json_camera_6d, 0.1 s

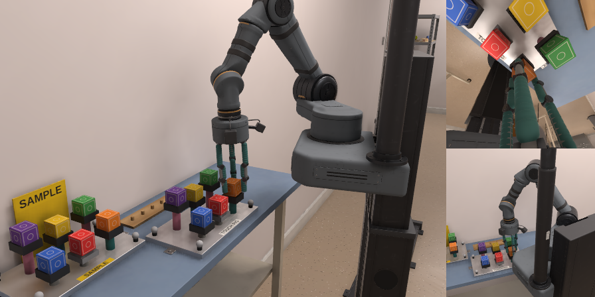R 32 106 1174, 7 95 30, -86 -9 50, 46. Base. Camera 543, 0 -96 -29
{"arm": {"position": [0.032, 0.106, 1.174], "rotation": [-0.500, 0.297, -0.813, -0.863, -0.092, 0.497], "gripper": 0.046}, "base": [0.000, 0.000, 0.000]}

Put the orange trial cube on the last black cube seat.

{"arm": {"position": [0.030, 0.107, 1.175], "rotation": [-0.501, 0.279, -0.819, -0.864, -0.116, 0.489], "gripper": 0.037}, "base": [0.000, 0.000, 0.000]}
